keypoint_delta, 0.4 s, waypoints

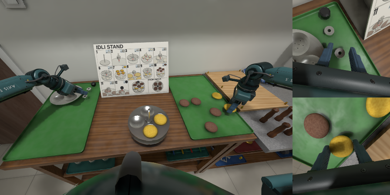R 434 433 386, 0 100 0, 56 0 83, 55. L -366 420 491, 34 79 51, 83 0 -56, 39. Base. Camera 479, 0 69 72, 100 0 0

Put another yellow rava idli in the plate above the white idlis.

R500482500502501504497501496 L500500500 B500500500
